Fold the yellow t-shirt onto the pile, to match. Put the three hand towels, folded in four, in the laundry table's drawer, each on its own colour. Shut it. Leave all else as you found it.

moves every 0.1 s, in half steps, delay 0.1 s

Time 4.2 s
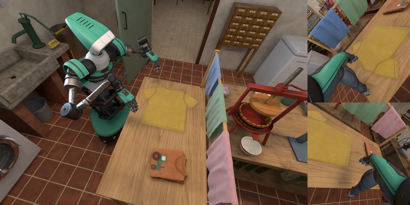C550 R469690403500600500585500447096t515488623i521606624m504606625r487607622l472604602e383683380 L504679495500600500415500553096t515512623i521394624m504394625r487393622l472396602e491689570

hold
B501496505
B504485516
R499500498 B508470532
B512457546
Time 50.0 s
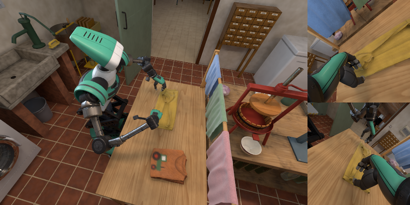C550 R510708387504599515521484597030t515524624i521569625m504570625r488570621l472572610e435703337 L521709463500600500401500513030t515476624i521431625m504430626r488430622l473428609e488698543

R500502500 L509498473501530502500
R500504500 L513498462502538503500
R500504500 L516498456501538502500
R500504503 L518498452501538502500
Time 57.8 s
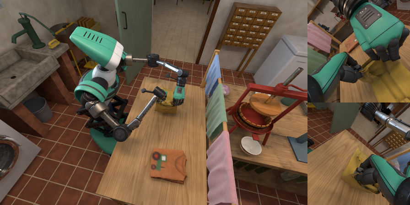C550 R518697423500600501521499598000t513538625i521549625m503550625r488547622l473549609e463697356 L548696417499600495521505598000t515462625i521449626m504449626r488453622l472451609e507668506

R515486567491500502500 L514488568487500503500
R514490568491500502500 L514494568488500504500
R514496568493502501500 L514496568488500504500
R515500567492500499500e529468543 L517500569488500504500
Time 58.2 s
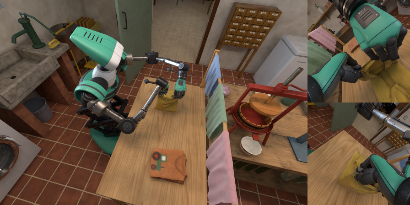C550 R521694437498600495521506598000t513538625i521549625m503550625r488547622l473549609e472692366 L551694431498599486521514597000t515462625i521449626m504449626r488453622l472451609e505671519

R515504567492500499500e527454534 L515506567487500503500
R514508566491500502500e524446530 L515512567488500502500
R514514563493500501500e520458538 L514514566490500503500
R513518561493500501500e516476546 L514518563490500503500
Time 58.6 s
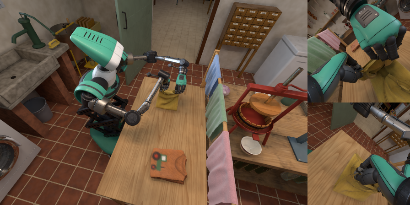C550 R524695450497599488521512597000t513538625i521549625m503550625r488547622l473549609e478683374 L554695444496597477521523595000t515462625i521449626m504449626r488453622l472451609e502675529

R511522558493500501500 L512522560490500503500
R511526555 L511526555490500503500
R511528552496500501500e509490547 L510526551490500503500
R510530548494500502500e508480539 L510530548491500502500
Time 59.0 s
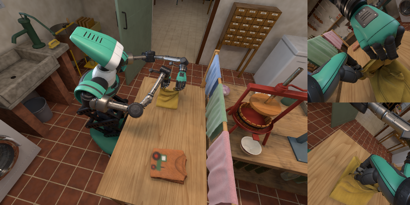C550 R527699462496598483520518596000t513538625i521549625m503550625r488547622l473549609e481679384 L556699456494595470520531593000t515462625i521449626m504449626r488453622l472451609e499679535

R509530544494500499500e506474533 L508532545493500501500
R508534539494500499500e504478530 L507536541494500502500
R506534536e503480526 L506534533494502502500
R505538532497502500500e503484526 L507538531494500502500
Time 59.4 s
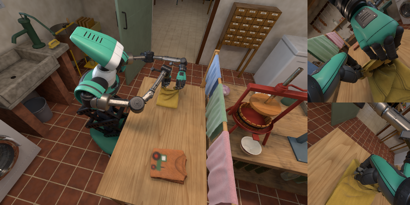C550 R529706471495598478520522595000t513538625i521549625m503550625r488547622l473549609e482675392 L558705466493593464520537591000t515462625i521449626m504450626r488453622l472451609e496682539

R506536526497502500500e502484522 L507536528496500501500
R503534523497500500500e502486522 L504536525496500501500
R503534520e501490517 L503538520
R504532517500500500500e501490517 L505534516497500500500
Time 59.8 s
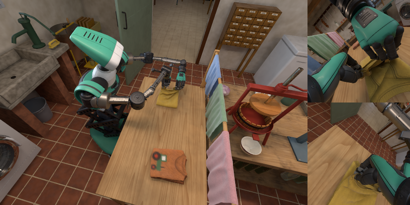C550 R530714477495597476520525595000t513538625i521549625m503550625r488547622l473549609e483672397 L559713471492592461519540590000t515462625i521449626m504450626r488453622l472451609e495685540

R503532513e500496513 L503532510
R502532512498500501500 L502530509498500501500
R501530507 L501530507
R501522504499500498500 L501524507
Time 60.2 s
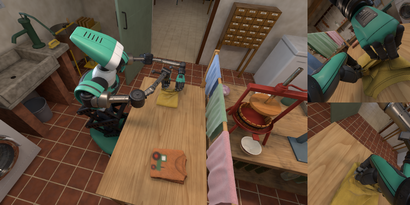C550 R531720480494597475520526595000t513538625i521549625m503550625r488547622l473549609e483671401 L560720474491591459519542589000t515462625i521449626m504450626r488453622l472451609e494688540

R500510503
hold
hold
hold
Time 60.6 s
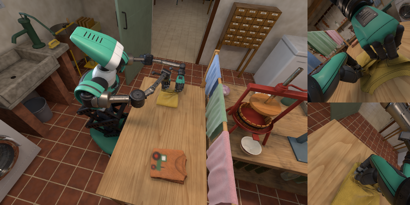C550 R531723481495597475520526594000t513538625i521549625m503550625r488547622l473549609e483672402 L560723475491591459519542589000t515462625i521449626m504449626r488453622l472451609e494689540

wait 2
R501502504 L501500504
R502502509 L502502509
R502504512 L502504512
R503504513 L502504512
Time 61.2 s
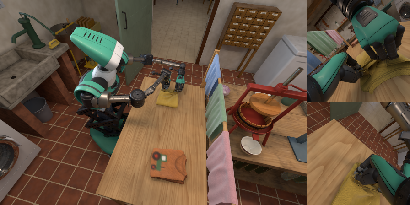C550 R531724482495597475520526594000t513538625i521549625m503550625r488547622l473549609e482672403 L561723476491591459519542589000t515462625i521449626m504449626r488453622l472451609e494689540

R502504512 L502504512
R500502510 L502502509
hold
R500500503 L501500502
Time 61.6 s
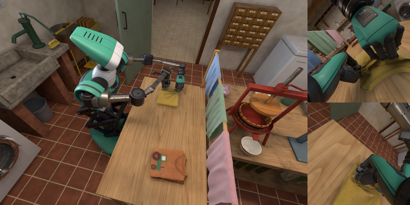C550 R532724484495597475520526594000t513538625i521549625m503550625r488547622l473549609e482673406 L561724478491591459519542589000t515462625i521449626m504449626r488453622l472451609e494689540

hold
hold
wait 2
R500500503503500500500 L498500501504500499500
R502502506t505526488i498487494m501496497r499504501l499504501 L501502504510500497500t503475489i499514494m500504496r500496500l499496500
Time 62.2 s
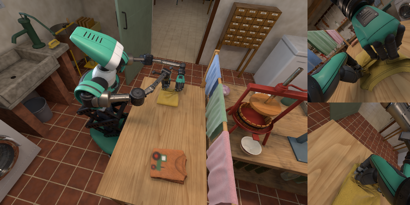C550 R532725484495597475520526594000t513538625i521549625m503550625r488547622l473549609e482673406 L561724478491591459519542589000t515462625i521449626m504449626r488453622l472451609e494689539

R502504509504500499500t503507496i500503499m501508499r499514502l498514501 L502502509515500496500t501494496i500497500m500492499r499486501l498488501
R500504510504500499500t502490499i500517500m501517501r499519501l499521501 L502502509517500496500t500511500i499486500m500487500r500484500l499482501
R502504512504500499500t502485500i501517500m501513500r500517499l500515500 L500502510517500496500t500516501i498484500m500484501r500484500l501481500e501482507
R503502513504500499500t502482501i500517499m500513500r501510499l501506499 L502502512515500496500t500518501i498484499m500487500r501490499l502489499
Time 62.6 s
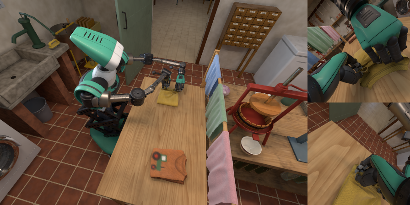C550 R532725486495597477520523595002t514539623i521555625m504558625r487559623l471561611e482674406 L562725480493594468520533592002t515461623i522444626m504443625r487442622l470441610e494687540

R502502516504500499500t500491501i500508500m500506500r501506499l501505499 L504500515512500496500t500508500i500492499m500493500r500493500l502494499
R502500519504500499500t500498500i500503500l501504499 L502500516509500498500t500502500i500498499
R505500522504500499500i500499500r500501500 L503498520507500499500t500499500r500498500
R506500523504500499500i500499500 L504498525507500499500
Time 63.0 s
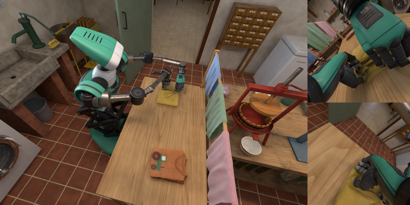C550 R533726490495598481520520596032t515523624i521570625m504570625r488570622l472571609e481675409 L562726483495597477521524595031t515477624i521430625m504431625r487431622l473429609e495685541

R504500525504500499500 L504500525507500499500
R504500525504500499500 L504500525507500499500
R503500523503500498500 L505500522506500498500
R503500520503500498500 L505498519506500498500
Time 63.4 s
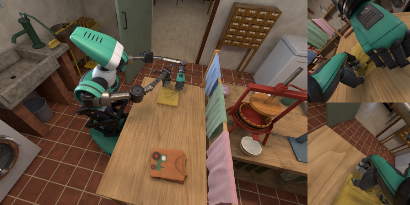C550 R534726495496599483520517596031t515524624i521570625m504570625r488570622l473572609e480675414 L563726489496598482521519596030t515476624i521430625m504431625r488430622l473429609e495684541

R502498516504500499500 L504498517507500497500
R503496507506502498500 L503496513509500498500
R500488503507506497500 L502488509509500498500
R497478500507510497500e511490468 L499476506509500498500
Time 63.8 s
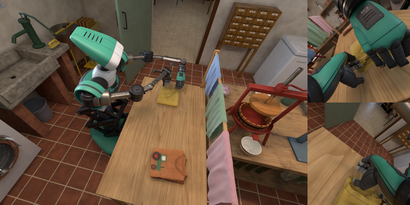C550 R534726498497599487521514597031t515524624i521570625m504570625r488570622l473572609e479675417 L564725492497599487521514597030t515476624i521430625m504431625r488430622l473429609e495682542

R494460499509512498500e511474466 L498460504509500498500
R492448499509512498500e510464464 L498446501509500498500
R490438497510512497500e508462463 L500438503510500497500
R490438497510512497500 L500440503512500498500
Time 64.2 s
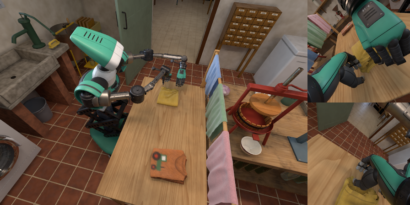C550 R533717498498600493530507595031t515524624i521570625m504570625r488570622l473572609e482671410 L564717493499600493521507597030t515476624i521430625m504431625r488430622l473428609e495679543

R492446499510512497500 L500446503510500500500
R494460499509512498500 L500460500509500498500
R497478500 L500476500
hold
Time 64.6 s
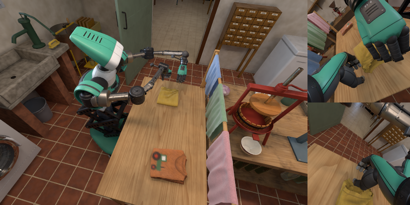C550 R532708498500600499537501593031t515524624i521570625m504570625r488570622l473572609e482666403 L564708494500600499521501598030t515476624i521430625m504431625r488430622l473428609e496674542

R498498501
hold
B500501499
B499507494
B497517484
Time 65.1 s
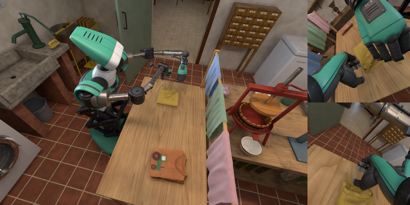C550 R532707498500600499538501593031t515524624i521570625m504570625r488570622l473572609e482665403 L565707494500600500521500598030t515476624i521430625m504431625r488430622l473428609e496674542

R500500503500500500500 B495530472
B494540463
B494545458
B494546457
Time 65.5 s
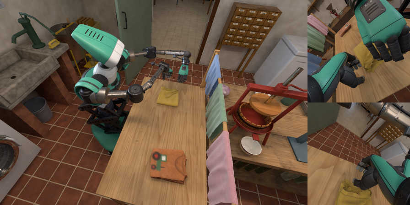C550 R535707500500600500544500590031t515524624i521570625m504570625r488570622l473572609e479665408 L568706493500600500528500596030t515476624i521430625m504431625r488430622l473428609e503674546

B494543459
B495536466
B496525477
B498512489
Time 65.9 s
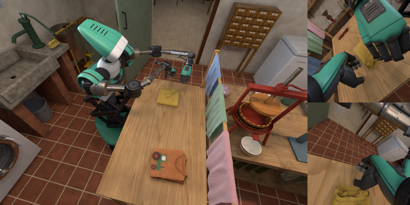C550 R542707502500600499554501584031t515524624i521570625m504570625r488570622l473572609e476666417 L573707492500600499539500592030t515476624i521430625m504431625r488430622l473428609e514674551

R499498496
hold
hold
hold
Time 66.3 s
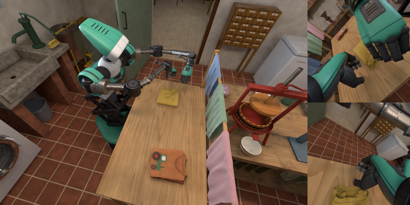C550 R543707502500600500556500583031t515524624i521570625m504570625r488570622l473572609e475666419 L574706491500600500541500591030t515476624i521430625m504431625r488430622l473428609e517674552

hold
hold
hold
R493498488501516502500t500497500i500503500m500503500r500503500l500503500 L498498494501500502500t500503500i500497500m500497500r500497500l500497500
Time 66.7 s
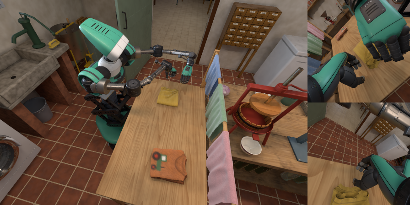C550 R543707502500600500556500583031t515524624i521570625m504570625r488570622l473572609e475666419 L574707492500600500540500591030t515476624i521430625m504431625r488430622l473428609e516674552

R487498480504530505500 L497498490502500503500
R482498468504538505500m500502500 L496496483504500502500
R480498465504538505500 L495496481504500502500
R476498460504538505500 L495496481504500502500
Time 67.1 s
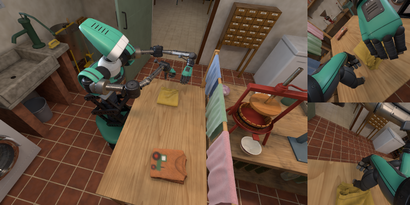C550 R541707499498600502569500573036t515522624i521572625m504572625r488572622l473575609e474664413 L573706490499600501540499591035t515478624i521428625m504428625r488427622l473426609e517673550

R473498460504538505500e485476453 L495496481502502503500
R469498455503538507500e483474453 L495494478502502503500
R470496453503538507500 L494496477504500502500
R470496450502538506500 L494494477504500502500
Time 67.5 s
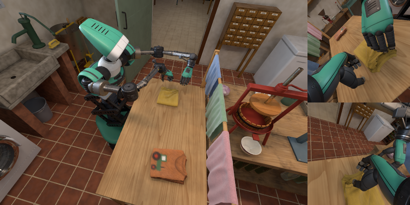C550 R535707490495600506586501551036t515521624i521573625m504572625r488573622l473575609e471659403 L572706486497600503541498591036t515479624i521428625m504428625r488427622l473426609e518673546

R467498449502538506500 L494494477504500502500
R467498449504538505500 L494494474504500505500
R469498448505538506500 L494496474504500505500
R468498447503538507500e476484463 L493496472504500502500
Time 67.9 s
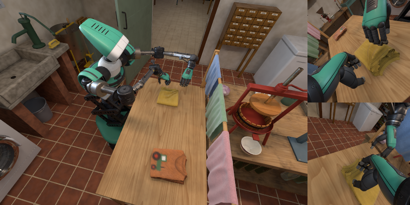C550 R529706481494599509596503529036t515521624i521573625m504572625r488573622l473575609e466656393 L571705481496600506541496591036t515479624i521427625m504428625r488427622l473426609e519672542

R466498448503538507500e475484466 L493496472504500502500
R466498451502538506500e476484470 L495494471504500502500
R470500453502538506500 L495494471502500503500
R473498453502538506500 L495496471502500503500
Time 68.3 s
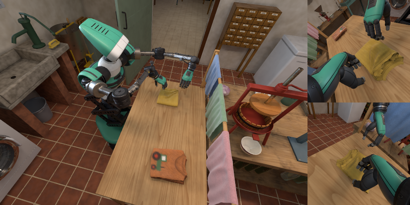C550 R522706470494599515600507499036t515521624i521573625m504572625r488573622l473575609e461654386 L570704475493599509541495591036t515479624i521427625m504428625r488427622l473426609e520671537

R474498454503538507500 L492498471504502502500
R473496457503536507500 L492498471504502502500
R476498460502536506500 L493496469504500502500
R480498465502538506500 L493496469502500503500
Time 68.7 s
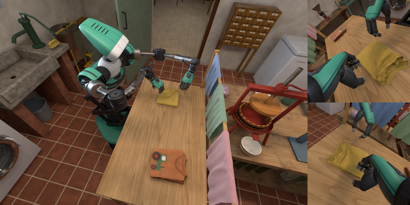C550 R517706461494598519596511476036t515521624i521573625m504572625r488573622l473575609e457653381 L569703470491599512542493590036t515479624i521427625m504428625r488427622l473426609e521670531

R483498470502538506500e492490493 L493498469502500503500
R487498474502538506500e495488497 L492500471504500502500
R490500478502538506500e500490503 L492500471504500502500
R495502484504536505500 L492500471504500502500
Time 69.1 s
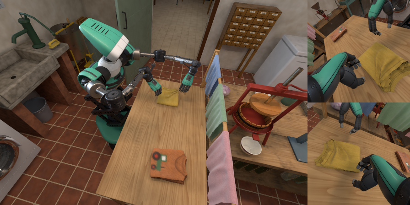C550 R513705454496597523584515449036t515521624i521573625m504572625r488573622l473575609e455651379 L567703463489598514542492590036t515479624i521427625m504428625r488427622l473426609e521669524

R499506486504532502500 L491506469506500501500
R503510485504530499500 L487510467507500499500
R506514485504532499500 L484516464507498499500
R509518485503532500500 L484522464507498499500
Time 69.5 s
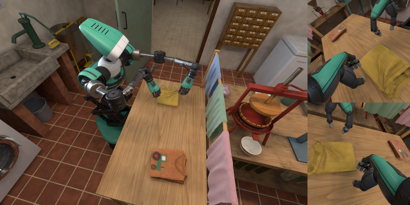C550 R513706450501596526569518430036t515521624i521573625m504572625r488573622l473575609e456651379 L565704457488598518542488590036t515479624i521427625m504428625r488427622l473426609e520668518

R513520487503532500500 L484524464
R514524486503530500500 L483528463504500499500
R517526486504530499500 L480530462507500499500e491504476
R517526486503532498500 L480530462507498499500
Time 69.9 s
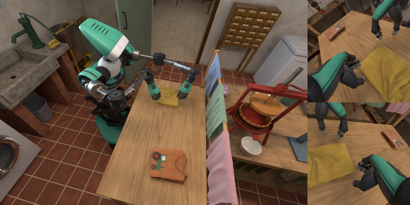C550 R515711448507596528552520417036t515521624i521573625m504572625r488573622l473575609e458654381 L562709449488597522542485590036t515479624i521427625m504428625r488427622l473426609e519670513

R516526488503532498500 L481528464506498498500
R515526490503532500500e513510513 L481530467506498498500
R515526490503532500500e512506516 L482528468507500499500
R515522490504532499500e511510514 L484526474506500501500
